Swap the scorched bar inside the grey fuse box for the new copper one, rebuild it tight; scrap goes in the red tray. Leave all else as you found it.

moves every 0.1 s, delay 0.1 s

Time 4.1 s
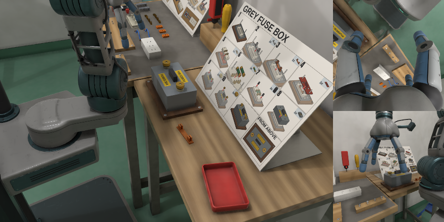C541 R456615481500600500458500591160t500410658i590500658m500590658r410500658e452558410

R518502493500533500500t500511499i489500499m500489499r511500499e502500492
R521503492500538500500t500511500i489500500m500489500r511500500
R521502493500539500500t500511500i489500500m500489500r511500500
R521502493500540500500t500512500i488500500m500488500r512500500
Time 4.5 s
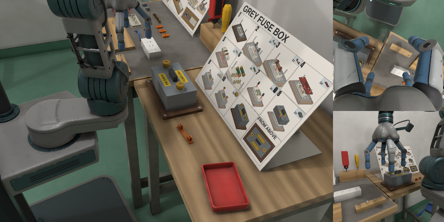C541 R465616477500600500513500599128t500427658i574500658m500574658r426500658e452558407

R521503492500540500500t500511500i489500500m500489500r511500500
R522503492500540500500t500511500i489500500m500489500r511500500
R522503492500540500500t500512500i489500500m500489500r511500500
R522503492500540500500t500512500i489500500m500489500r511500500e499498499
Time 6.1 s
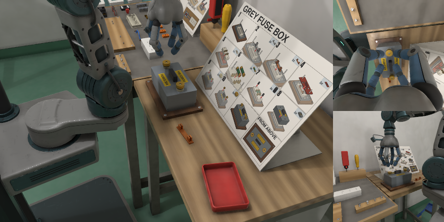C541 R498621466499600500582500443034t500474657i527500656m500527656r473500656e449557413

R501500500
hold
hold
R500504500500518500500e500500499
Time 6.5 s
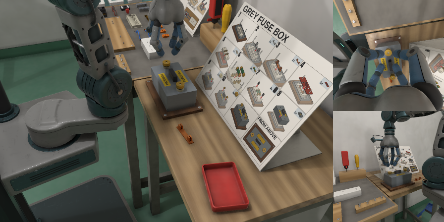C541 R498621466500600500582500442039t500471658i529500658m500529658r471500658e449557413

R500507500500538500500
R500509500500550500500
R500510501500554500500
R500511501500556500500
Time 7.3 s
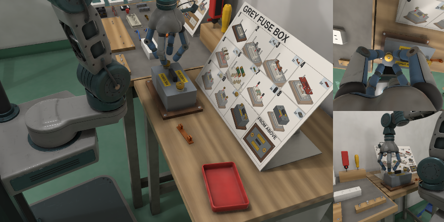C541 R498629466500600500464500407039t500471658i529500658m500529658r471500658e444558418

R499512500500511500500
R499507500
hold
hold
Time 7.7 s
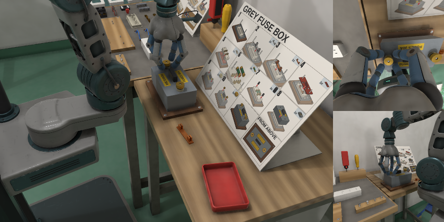C541 R498634466500600500449500414039t500471658i529500658m500529658r471500658e444558419

hold
R501499500500499500500t500512500i488500500m500487500r512500500
R501499500500497500500r513500500
R500499500500488500500t500513500i487500500m500487500r513500500
R500500500500476500500t500502499i496500498m500496498r504500498
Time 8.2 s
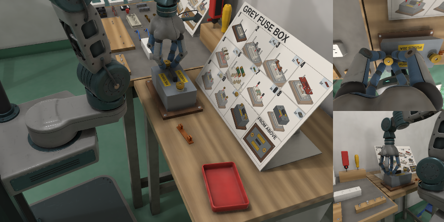C541 R498633466500600500453500412022t500480658i521500658m500522659r479500659e444558419

R500500500500461500500t500511492i482500488m500480487r519500487
R500501500500449500500t500520486i469500478m500467476r533500477
R500500500500443500500t500526482i462500470m500459468r540500469
R500498499500441500500t500524484i464500473m500460470r539500471
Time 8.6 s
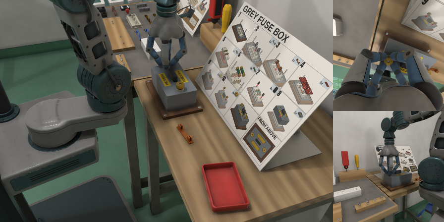C541 R498634466500600500511500401019t500482656i518500656m500520657r480500657e447557416

R500498499500441500500e510499489
R500498499501441500500t500523485m500462471
R501498499501442500500
R501498500500442500500
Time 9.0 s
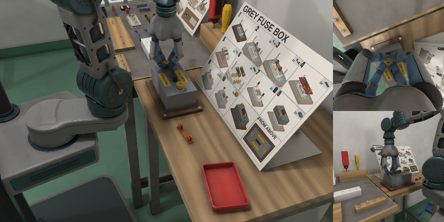C541 R498634466500600500583500444018t500482655i518500656m500519656r481500656e450557413

R501498500500442500500
R501498500500441500500
R501498500500441500500
R501498500500442500500
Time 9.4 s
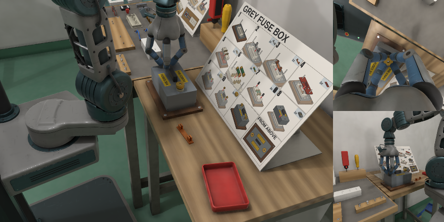C541 R497634466500600500599500515018t500482655i518500656m500519656r481500656e452557411

R501498500500442500500
R501498500500442500500
R502498500500441500500
R502498500500441500500
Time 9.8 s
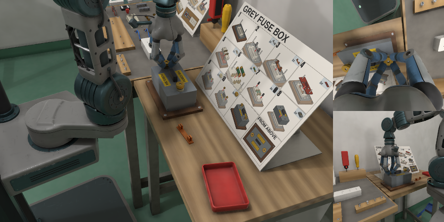C541 R497634466500600500545500589018t500482655i518500656m500519656r481500656e454557410

R502498500500442500500
R502498500500442500500m499463473
R502497500501442500500
R501497500501442500500
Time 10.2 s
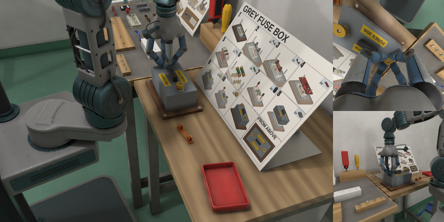C541 R497634466500600500462500592018t500482655i518500656m500519656r481500656e456556409

R501498501500442499500
R501498501500441499500
R501498501500441499500
R501498501500442500500
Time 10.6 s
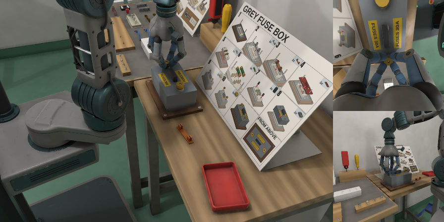C541 R497634466500600500409500542018t500482655i518500656m500519656r481500656e456556408

R501498501500442500500
R501498501501445500500
R501498501501465499500
R501498501501486499500
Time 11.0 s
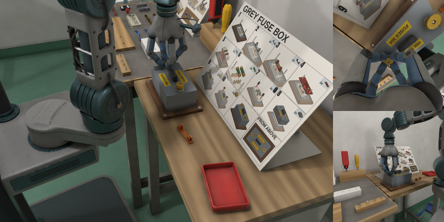C541 R497634466500600500411500455018t500482655i518500656m500519656r481500656e457557408

hold
hold
R501495500500505500500t500518491i472500482m499470481r530500481
R500492500500512500500t500506497i490500495m500489495r511500495
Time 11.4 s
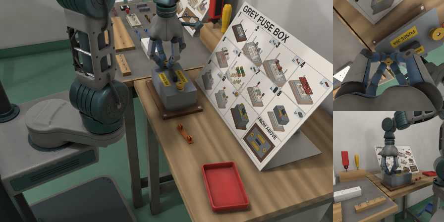C541 R497634466500600500414500450018t500482655i518500656m500519656r481500656e457557408

R500490500500531500500t500499500i501500500m500501500r499500500
R501489500500550499500t500498500i502500500m500502500r498500500
R500493501500560499500t500498500
R500499500500561500500t500497501i504500501m500504501r496500501e501500500
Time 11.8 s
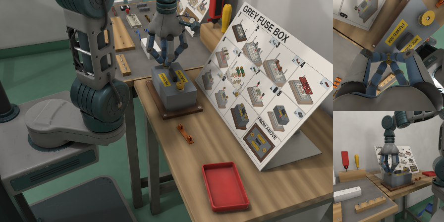C541 R498630466501600500400501500020t500481655i519500656m500520656r480500656e456556408

R500500500500561501500t500497502i504500501m500503501r497500501
R500500499500561501500t500496502i504500501m500503501r497500501
R500501501500560500500
R499500500500560500500m500502500
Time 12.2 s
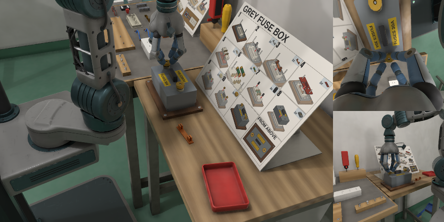C541 R498630466500600500429500571026t500478657i522500657m500523657r477500657e456556408

R500500499500561500500t500499500r499500500
R500500500500561500500
R500500501500561500500
R500500500500560500500i501500500
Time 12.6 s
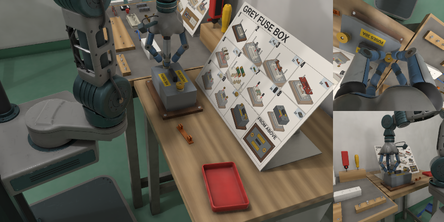C541 R497630466501600500521500598030t500476657i524500657m500524657r476500657e454556409

R500500500500560500500
R500500500500561500500e498500501
R500500500501561500500
R500500499501561500500
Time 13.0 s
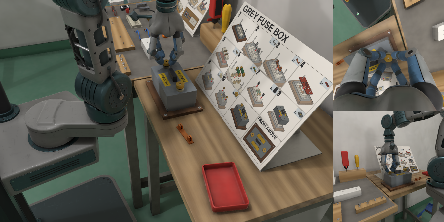C541 R498630466500600499583500556030t500476657i524500657m500525657r476500657e453557410

R500500500500561500500
R500500500500561500500
R500499500500560500500
R500499500500560500500
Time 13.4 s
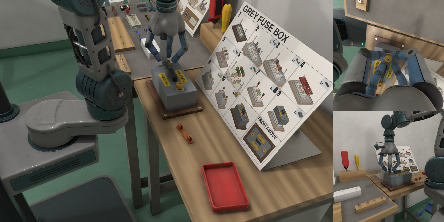C541 R498631466500600500592500460030t500476657i525500657m500525657r476500657e450557413

R500500501500561500500
R500501500500561500500
R500502500500561500500e493501506
R500503500500561499500
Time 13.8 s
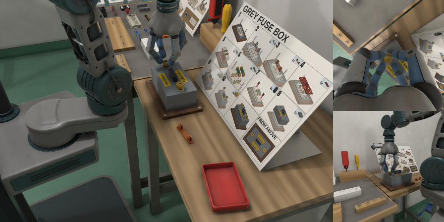C541 R498631466500600500538500407030t500476657i525500657m500525657r476500657e447557416

R500505500500560499500
R499506500500556500500
R500504500500536500500
R500502499500514500500
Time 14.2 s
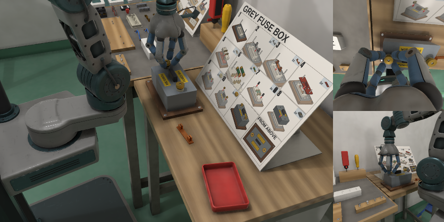C541 R498633466500600500448500415030t500476657i525500657m500525657r476500657e443558420

R500500500
hold
hold
hold
Rt500505500i496500500m500496500r505500500
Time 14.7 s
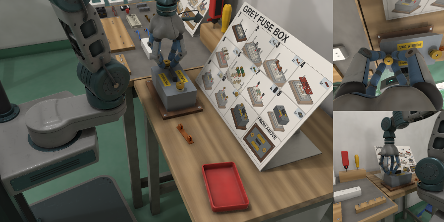C541 R498633466500600500443500418030t500476657i525500657m500525657r476500657e443558420

R500501500500497500500
R500501500500488500500t500504500m500496500r504500500
R500500500500476500500t500501499i498500499m500497499r503500499
R500500500500461500500t500504497i493500496m500492496r508500496e508499491
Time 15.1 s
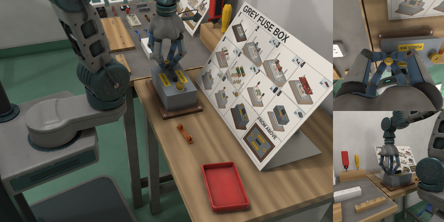C541 R498633466500600500459500409023t500480657i521500657m500522657r479500658e444558419

R500500500500448500500t500508495i487500493m500486492r515500492
R501500499500442500500t500510495i484500492m500483491r517500491
R501499499500441500500m500484492
R501499500500441500500
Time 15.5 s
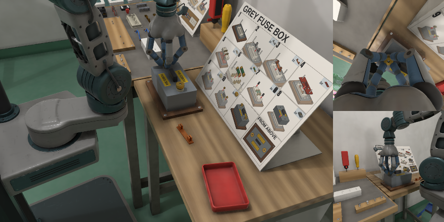C541 R498633466500600500537500407019t500481656i519500656m500519656r481500656e447557415

R501499500500441500500m500485493
R501499500501441500500
R501499500501441500500
R501499500500441500500
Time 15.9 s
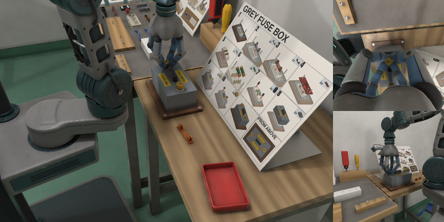C541 R497633466500600500594500467019t500481656i519500656m500519656r481500656e450557412

R502499500500441500500
R502499500500441500500e509498494
R502499500500441500500
R502499500500441500500
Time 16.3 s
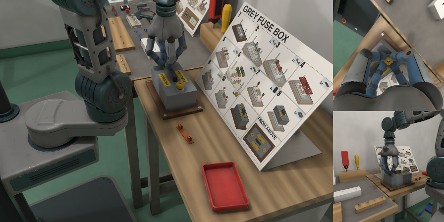C541 R497633466500600500586500550019t500481656i519500656m500519656r481500656e453556410

R502499500500441500500
R502499500500442500500
R501499500500442500500
R501499500500441500500
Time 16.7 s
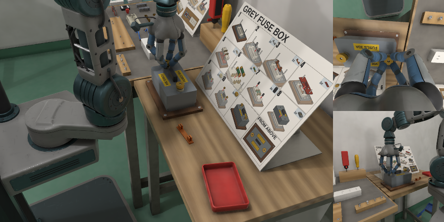C541 R497633466500600500529500596019t500481656i519500656m500519656r481500656e454556409

R501499501500441500500
R501499500500441500500
R501499500500441499500
R501499500500441499500
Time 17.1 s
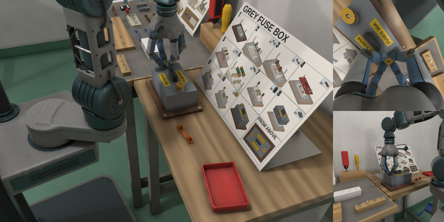C541 R497633466500600500437500578019t500482656i519500656m500520656r481500656e456556408

R500499500500441500500
R500499500500441500500
R500499500500441500500
R500499500500441500500
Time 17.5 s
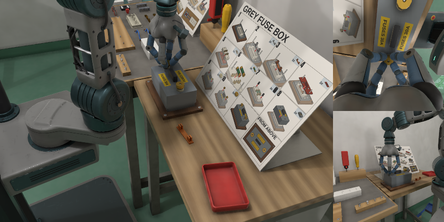C541 R497633466500600500400500504019t500482656i519500656m500520656r481500656e457556408

R500499500500445500500
R500499500500465500500
R501499500500486500500
hold
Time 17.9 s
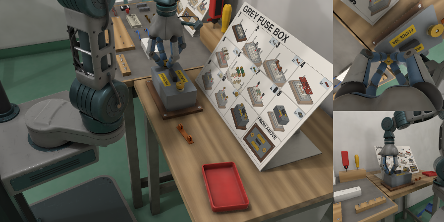C541 R497633466500600500412500452019t500482656i519500656m500520656r481500656e457556408

Rt500504499i491499496m500490495r510499495
Rt500506498i489499495m500488494r512499494
R500498500500503500500t500503499i494500498m500494497r506500497
R500495500500507500500t500500499i499500500m500499500r501500500
R500493500501520500500t500498500i502500500m500502500r498500500
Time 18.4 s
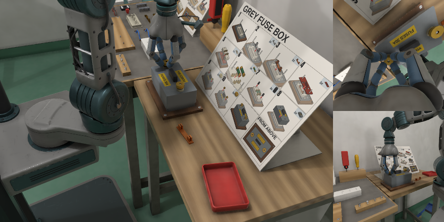C541 R497633466500600500412500453020t500481656i519500656m500520657r481500657e457556408

R500492500501541499500
R500495500500555500500
R500499500500560501500t500497500i502500500m500502500r497500500
R500500500500561500500t500497501i503500501m500502501r497500501e501501501
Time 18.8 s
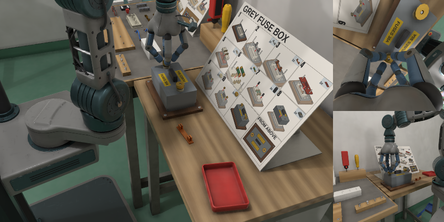C541 R497630466501600501400500503023t500480656i521500656m500522657r479500657e456556407

R500500500499561500500t500497501m500502501r497500501
R500500499500561501500t500498501m500502501
R500500500500560500500
R500500500500560500500m500501500r499500500
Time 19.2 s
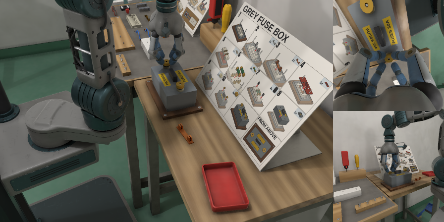C541 R498630466500600500448500586028t500476657i523500657m500524657r476500657e455556408

R500500501500561500500
R500500500500561500500
R500500500500561500500i501500500
R500500500500561500500
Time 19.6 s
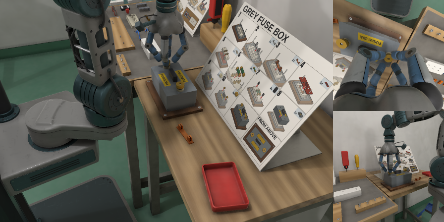C541 R498630466501600500523500597029t500476657i524500657m500524657r476500657e454556409

R500500500501560500500
R500500500501560500500e498500502
R500500500500561501500
R500500500500561501500
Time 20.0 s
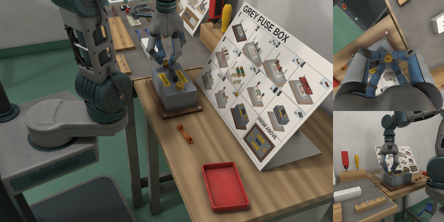C541 R498630466500600500594500534029t500476657i524500657m500524657r476500657e452557411

R500500500500561500500
R500500500500561500500
R500500500500560500500
R500500500500560500500e494501505
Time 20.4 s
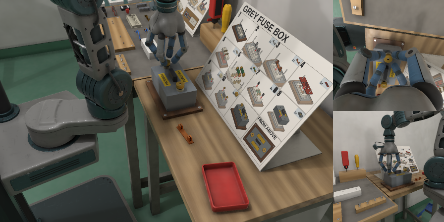C541 R498631466499600500586500448029t500476657i525500657m500524657r476500657e449557414

R500499500500561499500
R500500500500561500500
R500503500500560500500
R500504500500560500500
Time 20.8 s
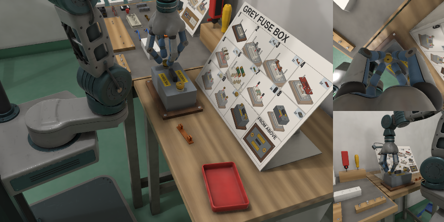C541 R498631466499600500514500401029t500476657i525500657m500524657r476500657e446557417

R500505500500561500500e492501509
R500505500500548500500
R500503500500524500500
hold
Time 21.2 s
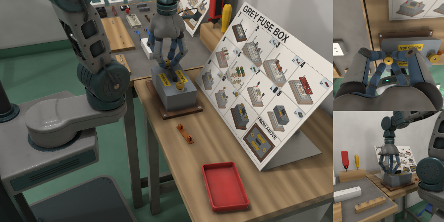C541 R498633466500600501443500418029t500476657i525500657m500524657r476500657e443558420

hold
hold
R500500500t500504500i496500500m500495500r505500500
R500500500499497500500
R500501500499488500500t500504500
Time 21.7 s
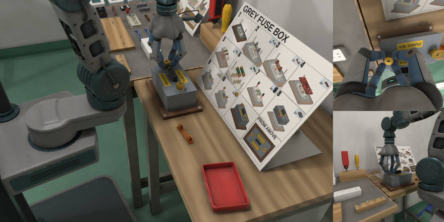C541 R498633466500600501442500419026t500478657i523500657m500523658r477500657e443558420

R500500500500476500500t500500499i499500499m500498498r502500498
R500500499500460500500t500503498i494500497m500492496r507500496
R500500500500448500500t500507496i488500494m500486493r513500493
R501500500500442500500t500510495i485500492m500483491r516500491
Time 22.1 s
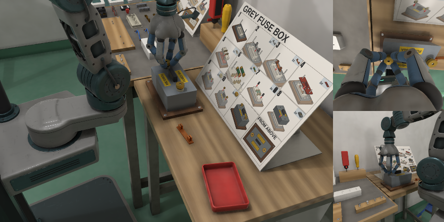C541 R498633466500600500482500402021t500480656i520500656m500520657r480500656e445558418

R501500500501441500500i486500493m500484492r515500493
R501500500501441500500t500508496m500485492
R501499500500440500500r515500493e510498490
R501499500500440500500
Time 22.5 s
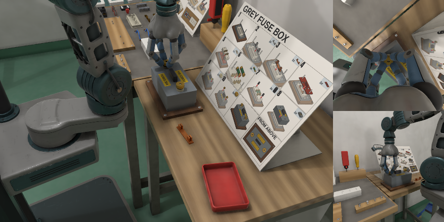C541 R498633466500600500554500416019t500481656i519500655m500519656r481500656e448557415

R501499500500441500500
R501499500500441500500
R501499500500441500500
R501499500500441500500
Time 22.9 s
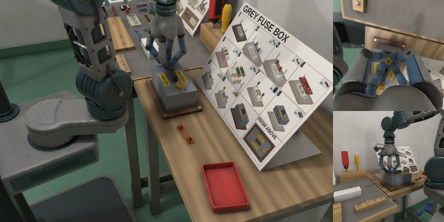C541 R498633466500600500599500487019t500481656i519500655m500519656r481500656e451557412

R501499500500440500500
R501499500500440500500
R501500500500441500500
R501500500500441500500
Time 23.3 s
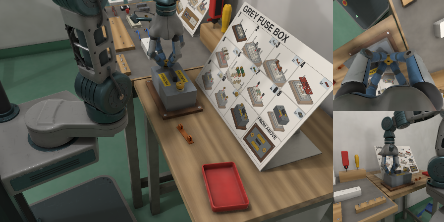C541 R497633466500600500566500575019t500481656i519500656m500519656r481500656e454556410

R501499500500441500500
R501499500500441500500
R501499500500440500500
R501499500500440500500
